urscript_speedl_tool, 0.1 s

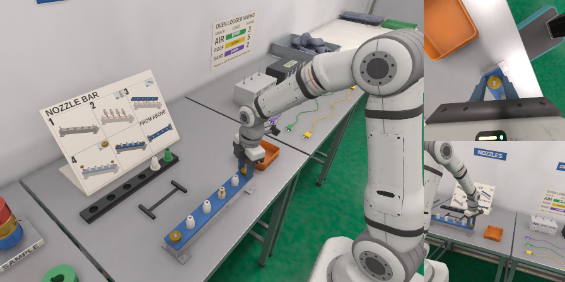R 138 641 671, 0 100 0, 45 0 -89, 37. Base. Camera 716, 3 61 79, 100 -4 0

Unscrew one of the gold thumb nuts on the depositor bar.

speedl(in_tool([0.005, -0.003, 0.001, 0.03, 0.01, 2.23]), a=5)
rq_move(170)
set_base([0.000, 0.000, 0.00])
